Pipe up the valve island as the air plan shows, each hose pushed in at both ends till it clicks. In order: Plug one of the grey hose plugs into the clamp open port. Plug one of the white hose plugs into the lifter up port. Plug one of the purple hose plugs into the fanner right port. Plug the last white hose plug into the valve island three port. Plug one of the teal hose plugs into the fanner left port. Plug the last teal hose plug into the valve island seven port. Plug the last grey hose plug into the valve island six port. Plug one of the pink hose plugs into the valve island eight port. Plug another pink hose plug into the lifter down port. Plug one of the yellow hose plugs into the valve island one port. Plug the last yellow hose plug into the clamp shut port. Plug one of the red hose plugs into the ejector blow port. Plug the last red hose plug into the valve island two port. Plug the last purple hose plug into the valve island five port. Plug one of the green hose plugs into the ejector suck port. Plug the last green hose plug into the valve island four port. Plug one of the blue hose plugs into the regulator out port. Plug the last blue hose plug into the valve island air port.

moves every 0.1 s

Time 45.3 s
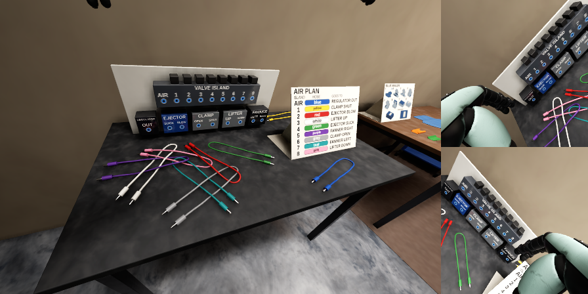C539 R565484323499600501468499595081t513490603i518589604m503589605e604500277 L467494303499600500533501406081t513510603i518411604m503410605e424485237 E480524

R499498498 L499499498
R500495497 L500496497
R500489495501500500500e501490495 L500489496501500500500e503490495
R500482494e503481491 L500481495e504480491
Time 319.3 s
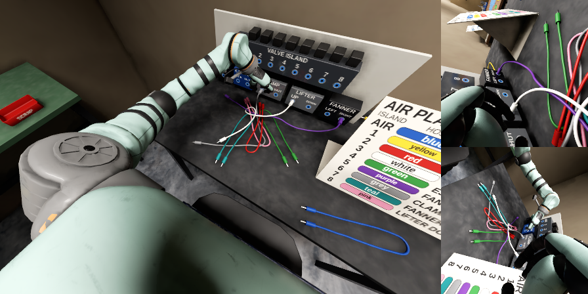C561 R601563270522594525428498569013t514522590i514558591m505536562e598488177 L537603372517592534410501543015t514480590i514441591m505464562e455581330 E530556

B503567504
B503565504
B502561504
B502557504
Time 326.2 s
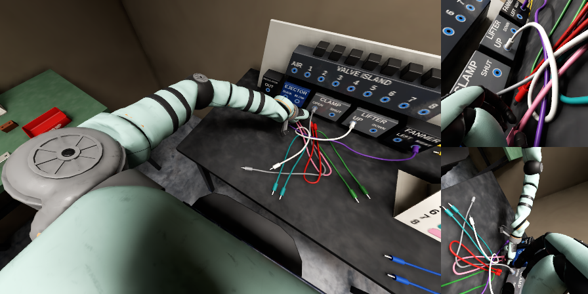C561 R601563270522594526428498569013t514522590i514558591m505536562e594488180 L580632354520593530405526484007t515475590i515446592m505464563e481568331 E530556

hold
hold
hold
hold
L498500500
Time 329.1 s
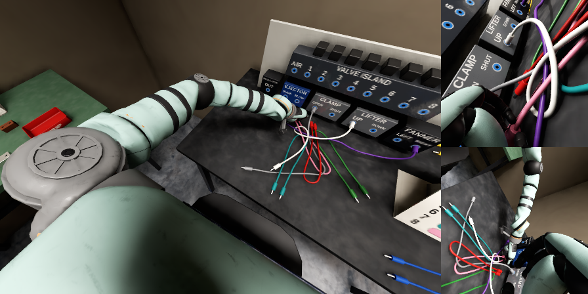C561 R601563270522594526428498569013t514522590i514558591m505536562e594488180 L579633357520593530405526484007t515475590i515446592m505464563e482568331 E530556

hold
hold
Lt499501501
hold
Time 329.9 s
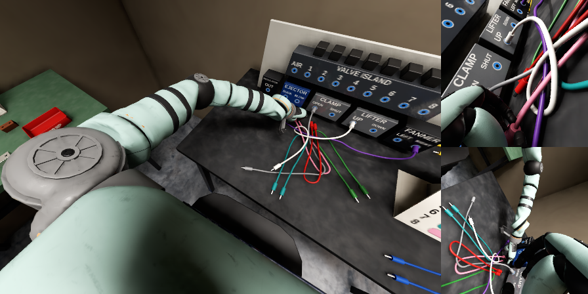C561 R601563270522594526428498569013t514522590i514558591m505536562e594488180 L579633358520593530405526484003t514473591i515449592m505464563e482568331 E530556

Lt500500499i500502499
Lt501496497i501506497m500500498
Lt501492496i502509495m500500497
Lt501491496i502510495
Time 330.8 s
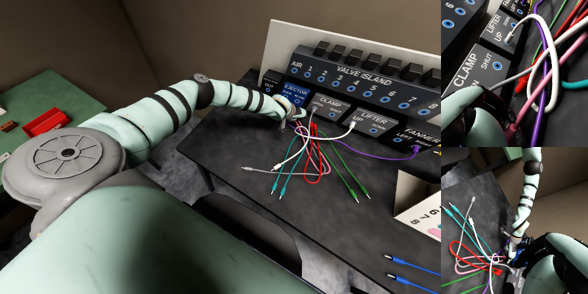C561 R601563270522594526428498569013t514522590i514558591m505536562e594488180 L579633358520593531405526484002t515472590i516451592m505464557e482568331 E530556

L498497499m500500497
hold
L499495500
L499494500
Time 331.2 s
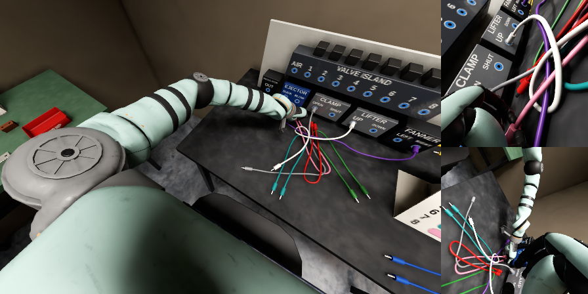C561 R601563270522594526428498569013t514522590i514558591m505536562e594488180 L579632358520593531405526484002t515472590i516451592m505464554e481567331 E530556

L499493499500500501500m500499499
L499492497499499502500
L499492494498498503500
L500494491498498504500
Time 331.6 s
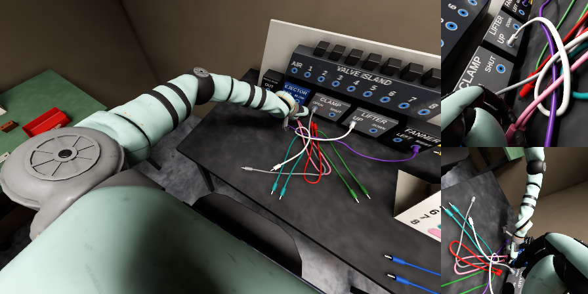C561 R601563270522594526428498569013t514522590i514558591m505536562e594488180 L579630356516594529404522482002t515472590i516451592m505463553e482564332 E530556

L500496490497498504500
L500498489497498503500
L501498488497499503500
L501498488497499503500
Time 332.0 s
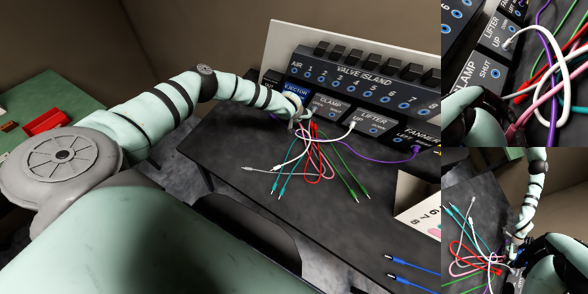C561 R601563270522594526428498569013t514522590i514558591m505536562e594488180 L580629351511596525404516479002t515472590i516451592m505463553e485562332 E530556

L501498488498498502500
L501498488498498501500
L500498488498498501500
L500499488498498501500
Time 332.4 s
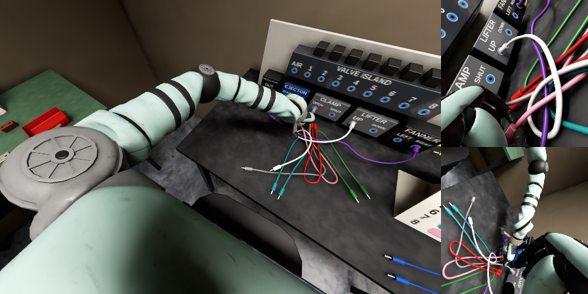C561 R601563270522594526428498569013t514522590i514558591m505536562e594488180 L580629346508597523404514475002t515472590i516451592m505463553e486562331 E530556

L500499490498498501500
L500499491
L500499492499499500500
L499499494499499500500
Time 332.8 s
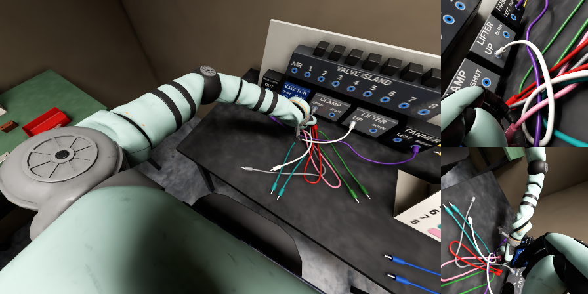C561 R601563270522594526428498569013t514522590i514558591m505536562e594488180 L581630343507598521405512473002t515472590i516451592m505463553e487562330 E530556

hold
hold
L499498499
hold
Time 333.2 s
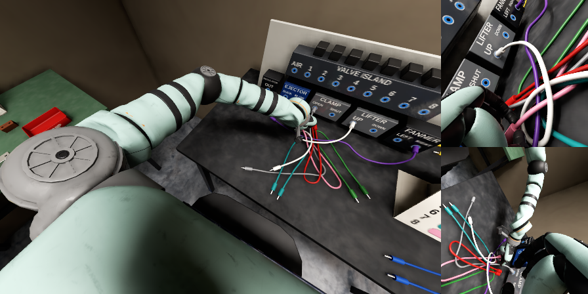C561 R601563270522594526428498569013t514522590i514558591m505536562e594488180 L581630342507598521405512472002t515472590i516451592m505463553e487562330 E530556

hold
hold
hold
hold
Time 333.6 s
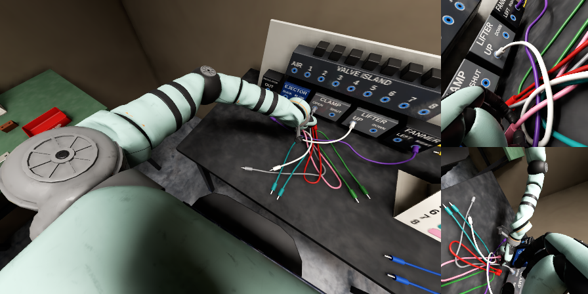C561 R601563270522594526428498569013t514522590i514558591m505536562e594488180 L581630342507598521405512472002t515472590i516451592m505463553e487562330 E530556

hold
hold
hold
hold
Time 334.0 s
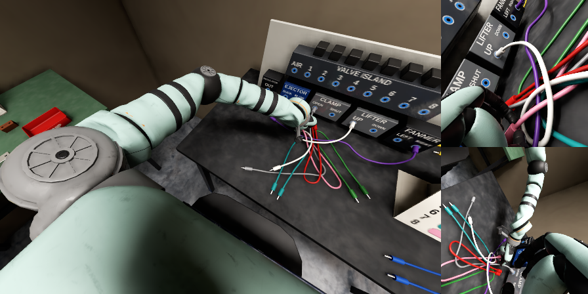C561 R601563270522594526428498569013t514522590i514558591m505536562e594488180 L581630342507598521405512472002t515472590i516451592m505463553e487562330 E530556

hold
hold
hold
L498497498499499500500
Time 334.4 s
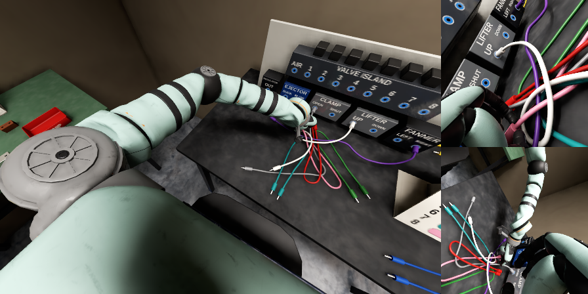C561 R601563270522594526428498569013t514522590i514558591m505536562e594488180 L581630342507598521405512472002t515472590i516451592m505463553e487562330 E530556

L497496496498498501500
L496496494498498501500
L495496493497498501500
L496496492497498501500
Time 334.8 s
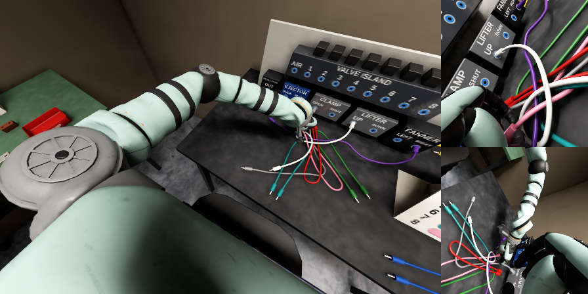C561 R601563270522594526428498569013t514522590i514558591m505536562e594488180 L580629339504599517406509469002t515472590i516451592m505463553e486562331 E530556

L498497491498499500500
L500498490498500500500
L501499491
L501499492499501500500e505497498
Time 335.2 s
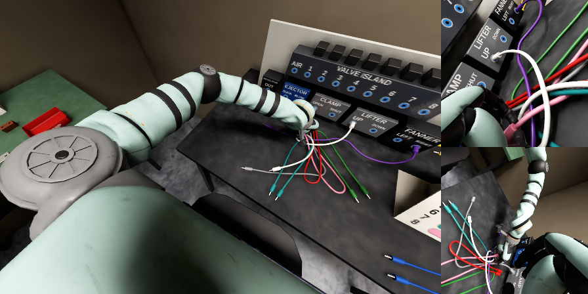C561 R601563270522594526428498569013t514522590i514558591m505536562e594488180 L580629336504599514406508468002t515472590i516451592m505463553e487562330 E530556

L501499493
L501498495499500500500
L501498496
L500498498
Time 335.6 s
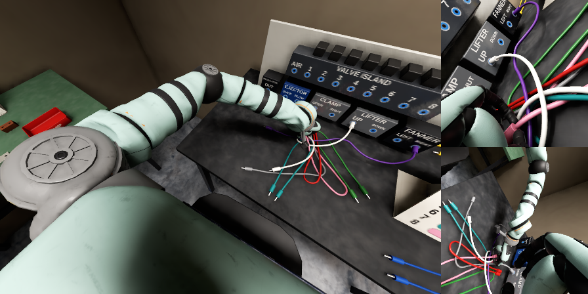C561 R601563270522594526428498569013t514522590i514558591m505536562e594488180 L581629334504599513405508469002t515472590i516451592m505463553e488561330 E530556

hold
hold
hold
hold
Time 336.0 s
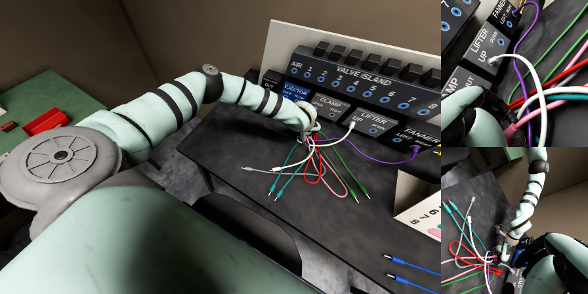C561 R601563270522594526428498569013t514522590i514558591m505536562e594488180 L581629334504599513405508469002t515472590i516451592m505463553e488561330 E530556

hold
L499498497
L500498494
L501499492
L501499490
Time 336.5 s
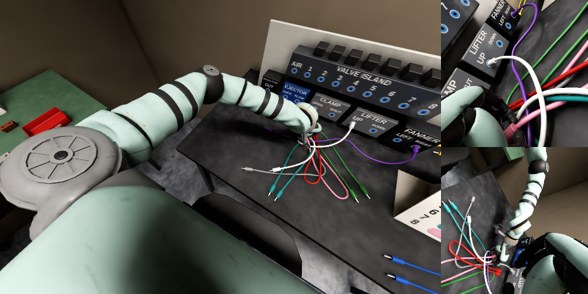C561 R601563270522594526428498569013t514522590i514558591m505536562e594488180 L582629332504599513405508469002t515472590i516451592m505463553e489562329 E530556

L501499489
L501500489
L500501492
L499502496
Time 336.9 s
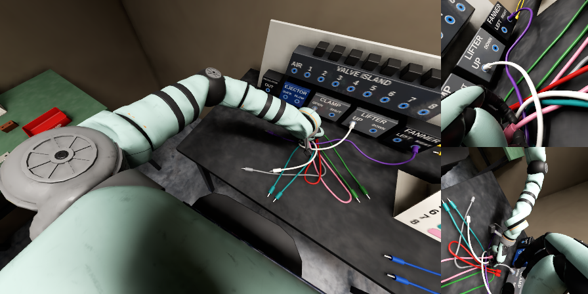C561 R601563270522594526428498569013t514522590i514558591m505536562e594488180 L583630328504599513405508469002t515472590i516451592m505463553e490563328 E530556

L499501498
hold
hold
Lt501491496
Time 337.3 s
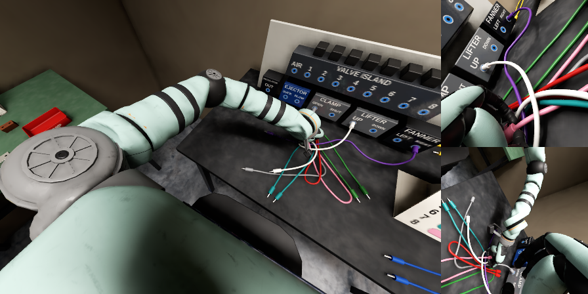C561 R601563270522594526428498569013t514522590i514558591m505536562e594488180 L583630327504599513405508469002t515472590i516451592m505463553e490563328 E530556

Lt501493497i501506496m500500501
Lt501498499i500500499m500500505
Lt500502500i499496500
Lt500502500i499496500m500500505
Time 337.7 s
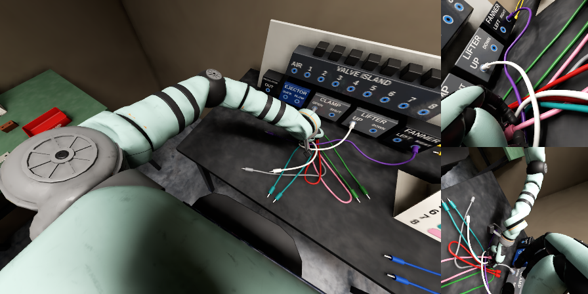C561 R601563270522594526428498569013t514522590i514558591m505536562e594488180 L583630327504599513405508469003t515472590i516450591m505463557e490563328 E530556

Lt500503501i499495501m500500505
Lm500501503
Lt500501500m500500503
Lm500500501
